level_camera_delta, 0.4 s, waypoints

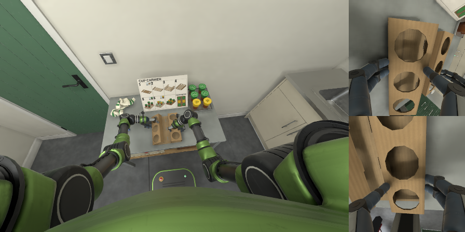R 13 885 377, -12 99 -1, 98 12 15, 70, tips 0 -44 144, 12 43 145, -12 43 145. L -173 891 436, 61 79 9, 78 -62 12, 70, tips 0 43 144, 12 -44 145, -12 -45 145. Base. Head -6 60. Camera 1716, 0 87 50, 100 0 0

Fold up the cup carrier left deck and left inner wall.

R501509498500500496485t500523498i500482497m500485498 L511496502498500513485t500496500i500503500m500503500 B500500500 E499500
